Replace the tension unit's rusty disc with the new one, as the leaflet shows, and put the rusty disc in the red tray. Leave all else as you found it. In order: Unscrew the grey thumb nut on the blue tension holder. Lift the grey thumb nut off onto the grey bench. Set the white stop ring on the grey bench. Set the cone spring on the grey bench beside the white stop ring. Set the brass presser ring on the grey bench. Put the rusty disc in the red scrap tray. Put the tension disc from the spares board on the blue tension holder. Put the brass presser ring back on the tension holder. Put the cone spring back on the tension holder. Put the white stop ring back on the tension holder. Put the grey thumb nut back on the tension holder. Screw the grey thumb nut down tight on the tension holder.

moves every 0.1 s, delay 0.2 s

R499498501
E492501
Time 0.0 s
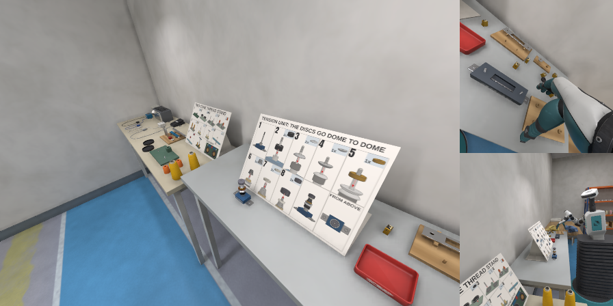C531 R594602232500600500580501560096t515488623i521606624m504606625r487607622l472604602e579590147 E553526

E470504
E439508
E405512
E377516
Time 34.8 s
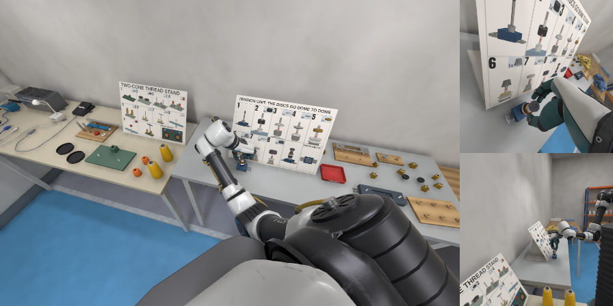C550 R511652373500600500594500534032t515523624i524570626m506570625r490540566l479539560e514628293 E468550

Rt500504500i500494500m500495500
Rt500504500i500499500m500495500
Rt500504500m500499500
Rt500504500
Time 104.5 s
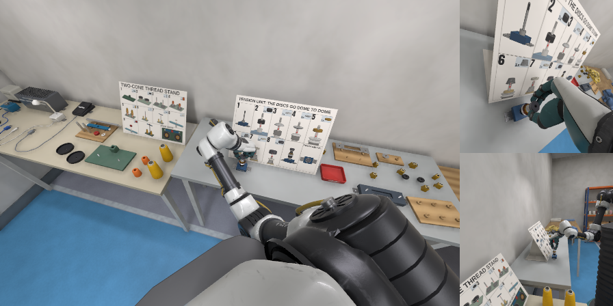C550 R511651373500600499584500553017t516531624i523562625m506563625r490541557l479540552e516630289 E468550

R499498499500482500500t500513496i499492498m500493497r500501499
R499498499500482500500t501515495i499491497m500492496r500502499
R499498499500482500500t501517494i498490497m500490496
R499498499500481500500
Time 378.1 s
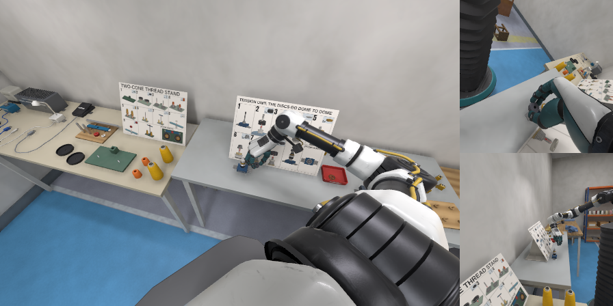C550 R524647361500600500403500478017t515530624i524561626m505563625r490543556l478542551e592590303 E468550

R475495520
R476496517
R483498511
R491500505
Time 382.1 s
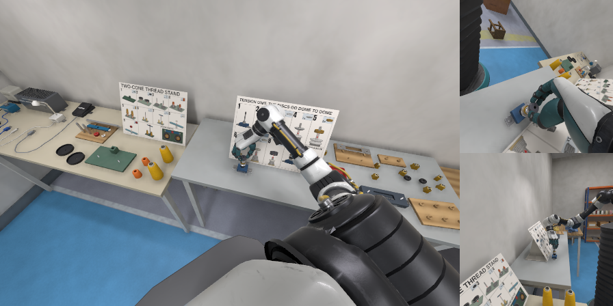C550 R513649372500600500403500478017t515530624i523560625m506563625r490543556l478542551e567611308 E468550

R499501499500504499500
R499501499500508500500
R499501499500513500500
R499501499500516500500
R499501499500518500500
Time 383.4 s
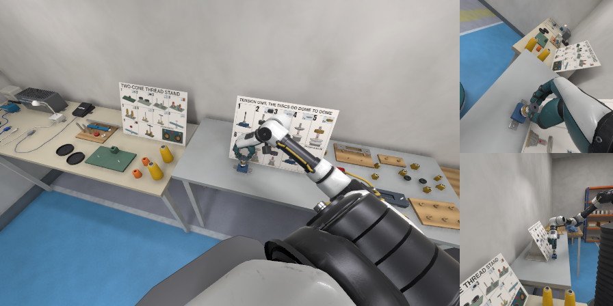C550 R512649371500600500405500532017t515530624i523560625m506563625r490543556l478542551e578609299 E468550

R499501500500519500500
R499501500500518500500
R499501499500518500500
R499501499500519500500
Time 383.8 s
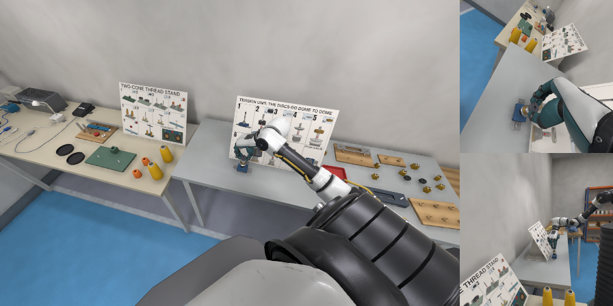C550 R512649371500600500417500555017t515530624i523560625m506563625r490543556l478542551e578612295 E468550

R499501500500519499500
R499501499499519499500
R499501499499519500500
R499501499500519500500
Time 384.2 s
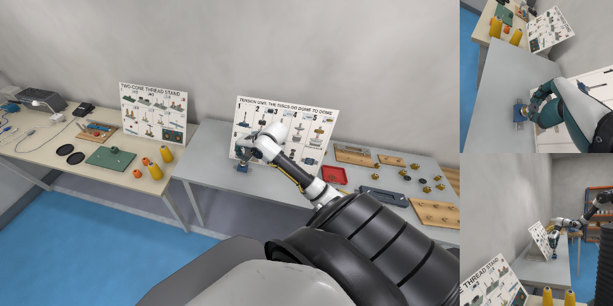C550 R512649371500600500433500574017t515530624i523560625m506563625r490543556l478542551e574617291 E468550

R499501499500518499500
R499501499500518499500
R499501500500519499500
R499501500500519500500
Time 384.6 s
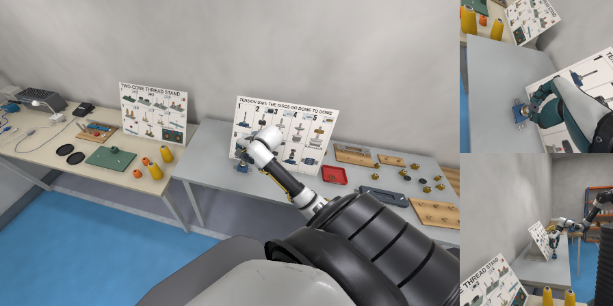C550 R512649371500600500453500588017t515530624i523560625m506563625r490543556l478542551e567623287 E468550

R499501499499519500500
R499501499499518500500
R499501499500519499500
R499501499500519499500
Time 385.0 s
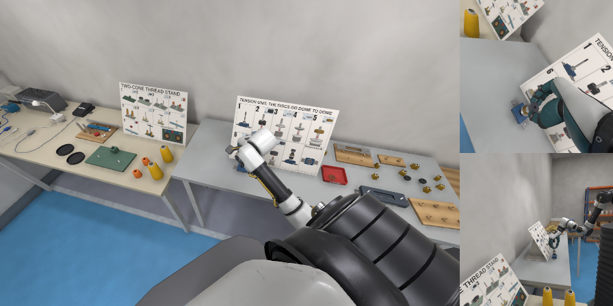C550 R512649371500600500477500597017t515530624i523560625m506563625r490543556l478542551e557629283 E468550

R499501500500518499500
R500501500499518500500
R500501499499519500500
R500501499500519499500
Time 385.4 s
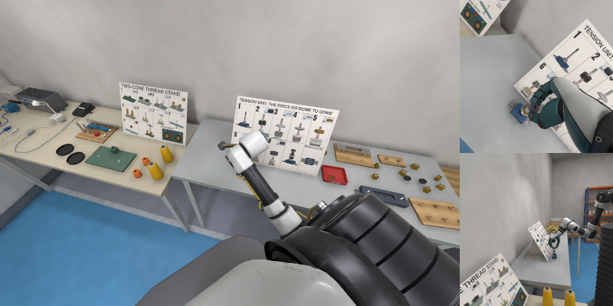C550 R512649372500600500502500600017t515530624i523560625m506563625r490543556l478542551e545632281 E468550

R499501499500519499500
R499501499500519499500
R499501499499519500500
R499501499499518500500
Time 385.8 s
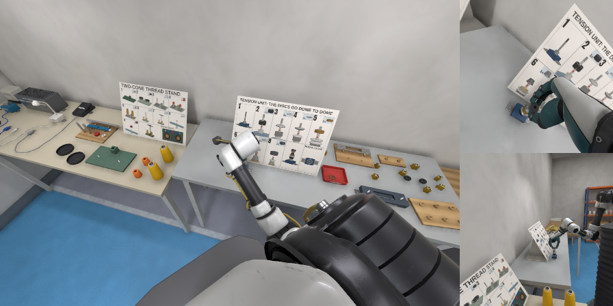C550 R512649371500600500527500596017t515530624i523560625m506563625r490543556l478542551e536634281 E468550

R500501499500518500500
R500501499500519499500
R500501499500519499500
R500501499499519500500t501521493m500490496
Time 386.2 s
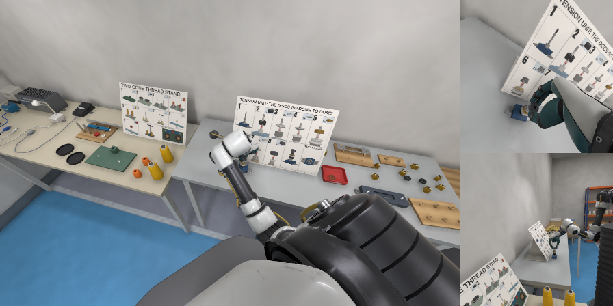C550 R512650372500600500550500587017t515530624i523560625m506563625r490543556l478542551e528634282 E468550

R500501499499518500500
R500501499500519500500
R500501499500519500500
R500501499500519500500
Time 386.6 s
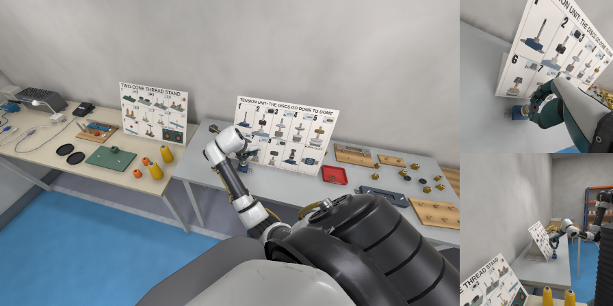C550 R512650372500600500570500572017t515530624i523560625m506563625r490543556l478542551e522633285 E468550

R500501499499518499500
R500501499499518499500
R500501499499518500500
R500501499500515500500
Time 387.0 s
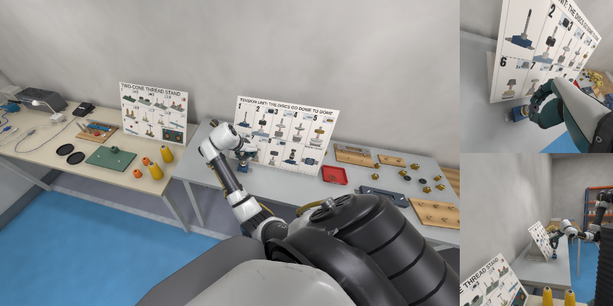C550 R512650372500600500586500552017t514530624i523560625m506563625r490543556l478542551e518631289 E468550

R500501498500512500500
R500501498
hold
hold
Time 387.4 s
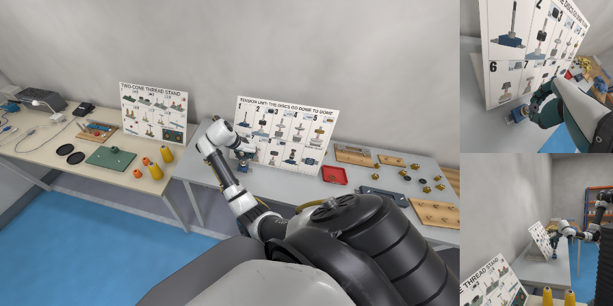C550 R512650372500600500594500535017t514530624i523560625m506563625r490543556l478542551e515629292 E468550

Rt502511497i499495498m500495498
Rt499500500i500499500m500499500
Rt500498500i500502500m500502500
Rt500496500i500504500m500504500
Rt500491500i500513500m500511500r500499502l500499501
Rt501489500i500516500m500511500r500496503l500498504
Rt501493500i500511500r500499505l500499503
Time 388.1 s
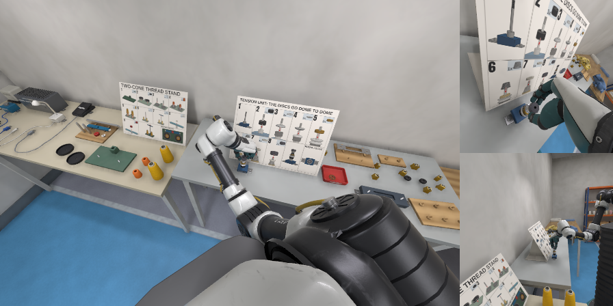C550 R512650372500600500594500534022t514526624i524562625m506565625r490543556l478542551e515629293 E468550

Rt501498500i500503500r500499503l501499505
Rr500500502
Rr500501504l501499504
R500498499500496500500r500501504l500500502
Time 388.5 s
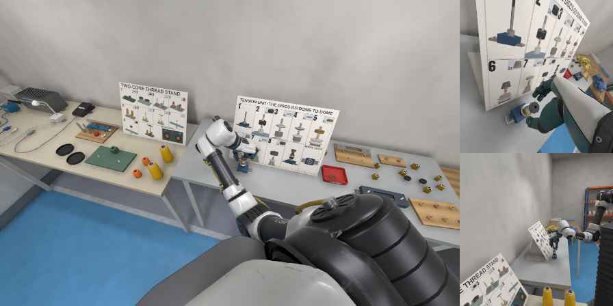C550 R512650372500600500594500534044t515517624i524576625m506576625r490541560l478540555e515629292 E468550

R500498499500489500500l500500502
R500499499500479500500r500500502
R500499499500469500500r500499501
R499499498500462500500
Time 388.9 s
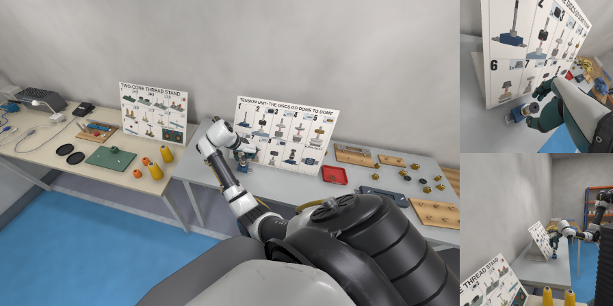C550 R512650372500600499592500540042t515518624i524575625m506576625r490542564l479539559e516629291 E468550

R499498498500460500500r500499501
R499498499501460500500
R500498499501460500500
R500498499500460500500
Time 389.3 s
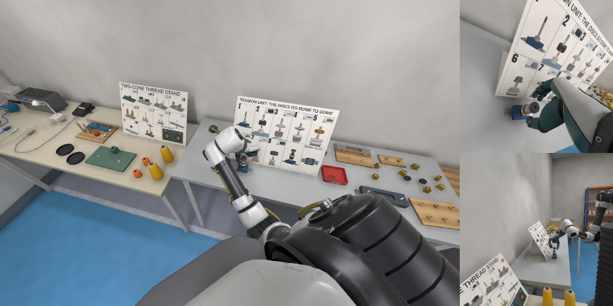C550 R512650372500600499563501578042t515518624i524575625m506576625r490541566l479539560e523633284 E468550

R500498499500460500500
R499498499500460501500
R499499499500460501500
R499499499499460501500
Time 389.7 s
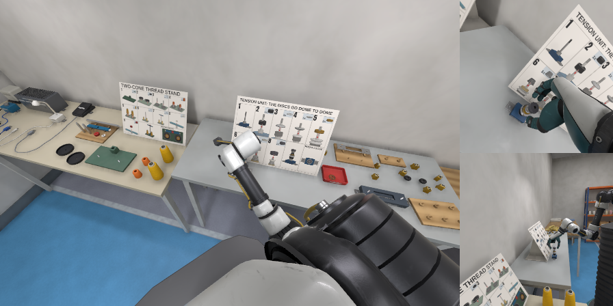C550 R513650372501600500513500599042t515518624i524575625m506576625r490540566l479539560e540633281 E468550

R500499499499460500500
R500498499500460500500
R500498500500460501500
R500499500499460501500
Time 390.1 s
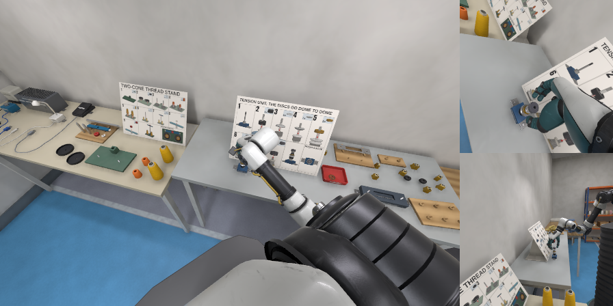C550 R513650372501600500458501591042t515518624i524575625m506576625r490540566l479539560e563626286 E468550

R499499500499460501500
R499498501499460501500
R499498501499461500500
R499498501500460500500
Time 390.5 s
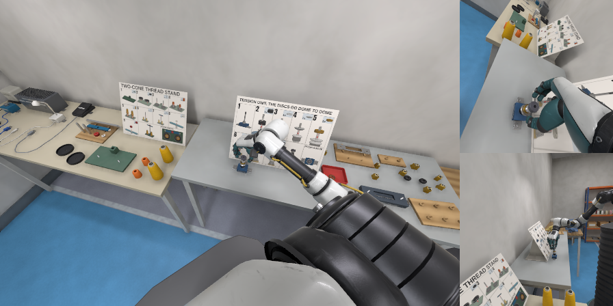C550 R512650372501600500416501555042t515518624i524575625m506576625r490540566l479539560e577613295 E468550

R499499500500460500500
R499498500499464501500
R499498499499471501500
R500498498500481500500
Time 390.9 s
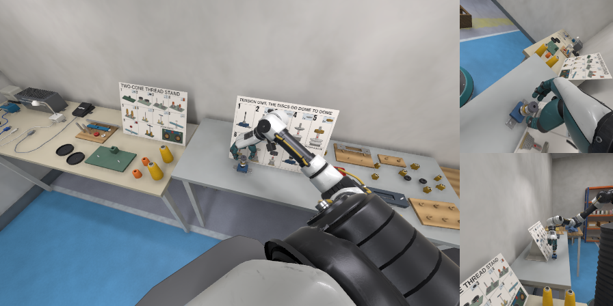C550 R512650372501600501400501504042t515518624i524575625m506576625r490540566l479539560e572611304 E468550

R500498497500491499500
R500498497
hold
R500499498500500500500
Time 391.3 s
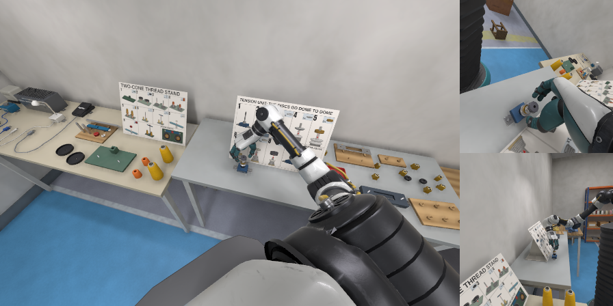C550 R512650372500600501403501475042t515518624i524575625m506576625r490540566l479539560e566612308 E468550

Rt500505500i500495500m501495500
hold
Rt500505500i500495500m500495500
Rt500505500i500495500m500495500
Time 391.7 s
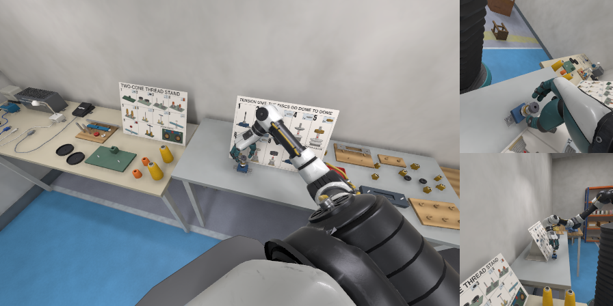C550 R512650372501600500403501474038t515520625i524573626m506573625r490540566l479539560e566612308 E468550

Rt500504500i500495500m500495500
Rt500504500i500495500m500495500
Rt500505500i500495500m500495500
Rt500505500i500495500m500495500
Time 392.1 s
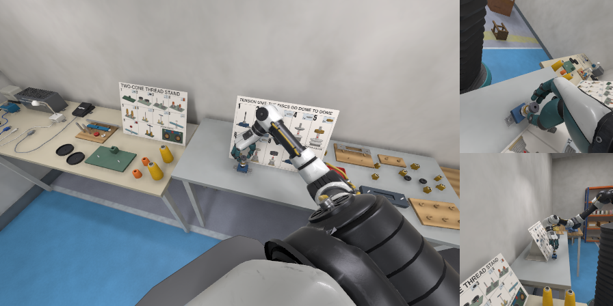C550 R512650372501600500403501474026t515526625i524566626m506567625r490540566l479539560e566612308 E468550

Rt500500499i500494500m500495500
Rt500505499i500498499m500498499
Rt501513496i499495498m500495497r500500498l500500498
Rt502522494i498492497m499492496r500500497
Rt502523493i498490497m499490496l501500497
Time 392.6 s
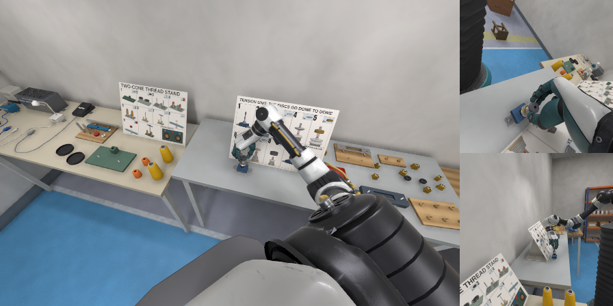C550 R512650372501600500403501474021t515527624i524562626m506563626r490540566l479539560e566612308 E468550

Rr500500497
Rr500500497l501501498
Rr500500497l500500498
Rr500500497l500500498
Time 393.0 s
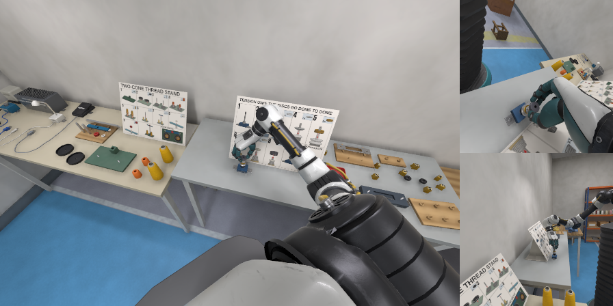C550 R512650372501600500403501474018t515530624i524562625m506563625r490540563l479539557e565612308 E468550

hold
R499498499500502500500r500501497l500501498
R499498499500505500500
R499498499500510500500
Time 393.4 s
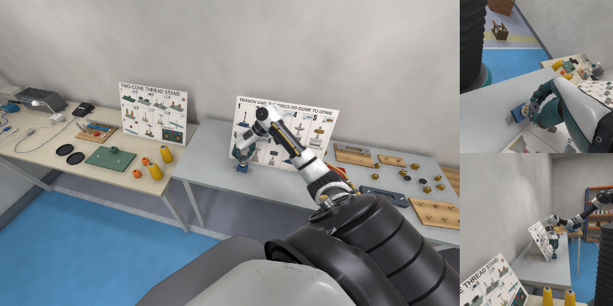C550 R512650371501600500403501474018t515529624i524561625m506563625r490540559l479540554e565612308 E468550

R499498499501515500500r499501498l500501498
R499498499501517500500
R499498499500518500500
R499498499500518500500r500502499
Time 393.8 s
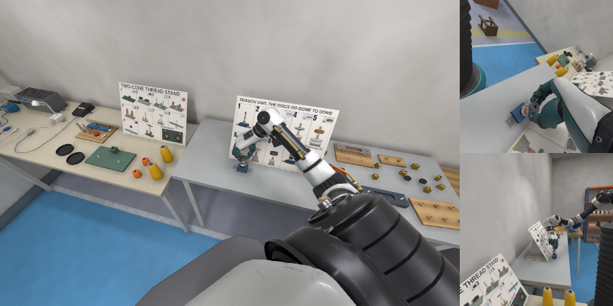C550 R513650371501600500401501490018t515529624i524561625m506563625r490541557l479541552e569611306 E468550

R499499499500519500500
R499499499500519500500
R499498499500518500500
R499499499501518500500
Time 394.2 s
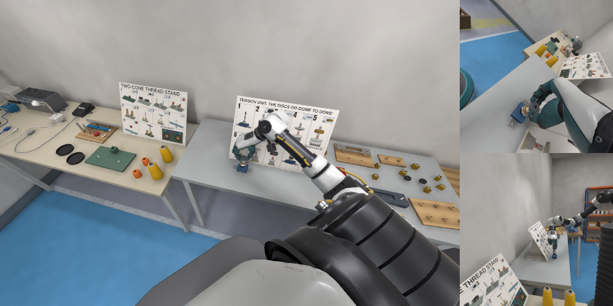C550 R512650371501600500401501515018t515530624i524561625m506563625r490543556l478541551e575610302 E468550

R499499499501518500500
R499498499500519500500
R499498499500518500500
R499498499500518500500t501518494i499491497m500491496
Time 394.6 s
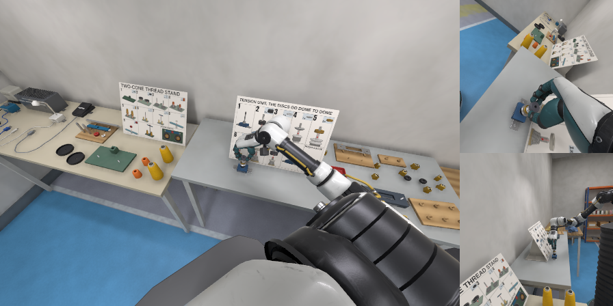C550 R512650371500600500408500539017t515530624i524561625m506563625r490543556l478541551e578610298 E468550

R499498499500518499500t501514496i499493498m500492497
R499498499500519499500
R499498500500519500500
R499498499500518500500
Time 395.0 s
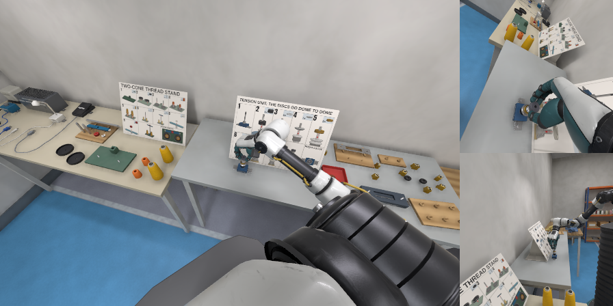C550 R512650371501600500421501561018t515530624i524561625m506564626r490543556l478541551e578613293 E468550

R499498499500518500500
R499499499501518499500
R499499499500518499500t502515495i498492497m500491496
R499499499500518499500t501514496
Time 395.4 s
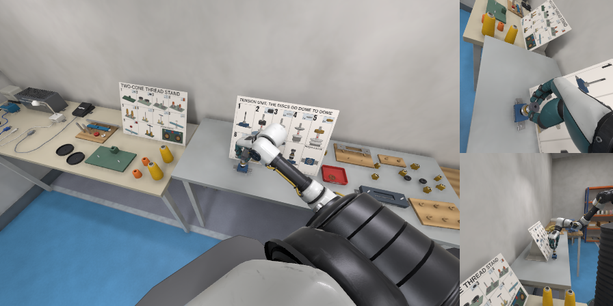C550 R512650371500600499439500579018t515530624i524562626m506564626r490543556l478541551e573619289 E468550

R499499500500519500500t502515495
R499499500500518500500t502517495i498491497m500490496
R499499499500518499500t501514496i499493498m500492497
R500499499500518499500
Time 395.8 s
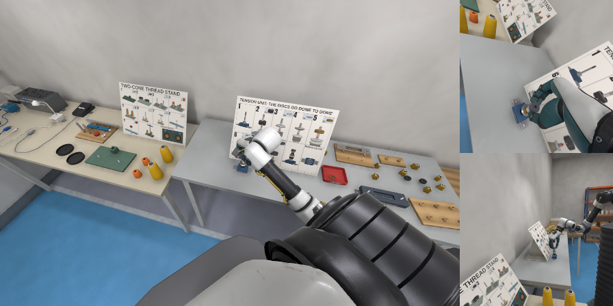C550 R512650371500600500461500592018t515529624i524561625m506563625r490543556l478541551e564625285 E468550

R499498499500519499500
R499498499500519500500t502517495i498492497m499490496
R499499499500518500500t502514496i498493498m499491497
R500499499500518500500t502516495i498492497m500490496
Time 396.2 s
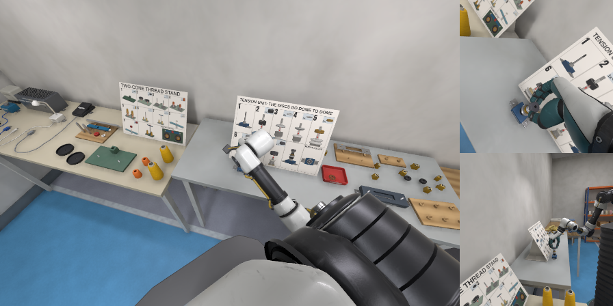C550 R512650371500600499486501599018t514530624i524561625m506564625r490543556l478541551e553630282 E468550

R500498499500518499500t502514496i499493498m500491497
R500498499500518499500
R500499499500518499500t501516495i498491497m500490496
R500499499500518500500t501514496i498493497m500491496
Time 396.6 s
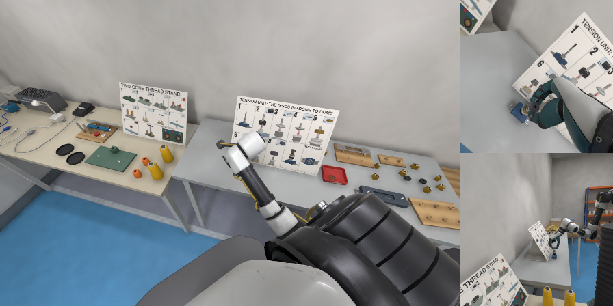C550 R512650371500600499511501599018t515530624i524562625m506564626r490543556l478541551e542633280 E468550

R500499499500519500500t501515496i498492497
R500499499500519500500
R499498499500519499500t501518495i498491498m499490496
R499498499500518499500t500516496i499492498m499491497
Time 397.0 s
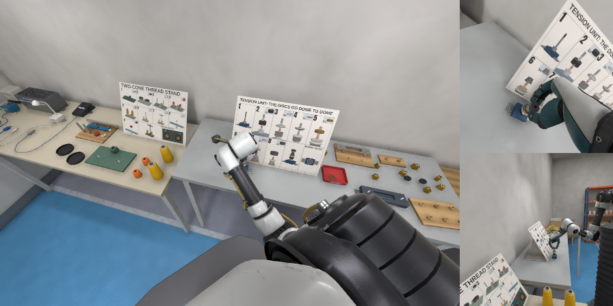C550 R512650371500600500535501594018t516530624i524562625m507563625r490543556l478541551e533634281 E468550

R499498499500518500500t500514496i499493498m500492497
R500498499500518500500
R500499499500518500500m500491496
R500498499500518500500
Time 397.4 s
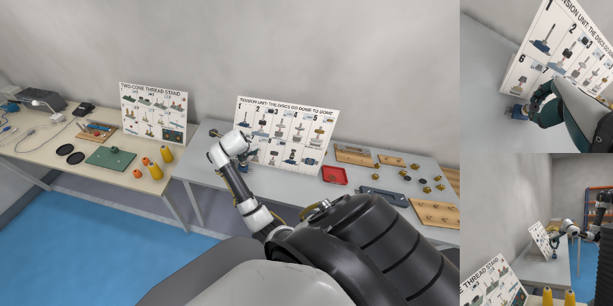C550 R512650371500600500558500582018t515530624i524561625m506564626r490543556l478541551e526633282 E468550

R500498498500518500500
R500498498500518499500
R500498498500519499500t501516495
R500498499500519500500t502518494i498492497m500490496
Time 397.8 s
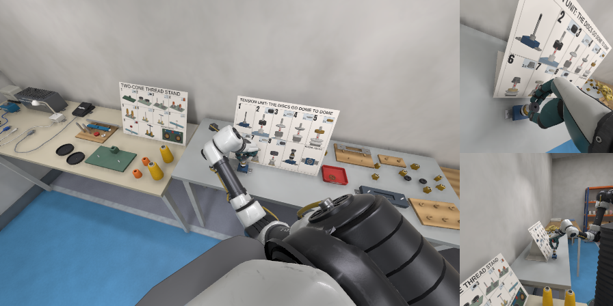C550 R512650371500600500576501565018t515530624i524561625m506563625r490543556l478541551e520632285 E468550

R500498498500519500500t502520493i498490496m499489495
R500498498500516500500m499488495
R500498498500512500500t501518494i498491497m499489495
R500498498500508500500t501520494i498490497m500488495
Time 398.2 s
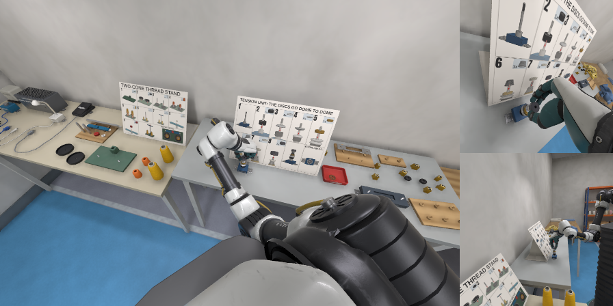C550 R512650371500600500590500543017t516530624i524561625m506563625r490543556l478541551e516630290 E468550

R500498498500504500500
Rt501520493
hold
hold
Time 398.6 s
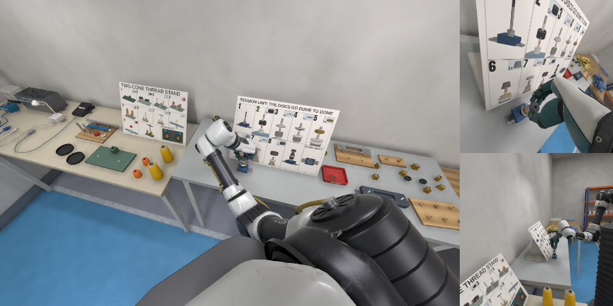C550 R512650371500600500594500534017t516530624i524561625m506563625r490543556l478541551e515629292 E468550

Rt500510497i499495498m500494497
Rt500500501i500499500m500499500
Rt500498500i500502500m500502500
Rt500496500i500504500m500504500
Rt500491500i500512500m500510500r500499502l500499501
Rt499489500i500515500m500511500r500496503l501497503
Rt500493500i499510500m500507500r500499505l500498505
Ri499503500r500499503
